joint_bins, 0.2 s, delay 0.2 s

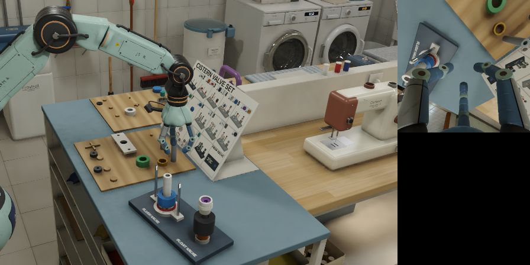R joints 9 34 77 1 63 -28, 570 -93 158, 0 -1 -100, 95 32 0, 45, tips 0 -31 147, 26 15 147, -26 15 147. Torso joints 300. Base. Camera 62 -1245 902, 40 78 -48, 91 -42 6

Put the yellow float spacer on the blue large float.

112 131 127 124 126 152 87 128 127 128 129 129 128 128 128 128 128 128 128 128
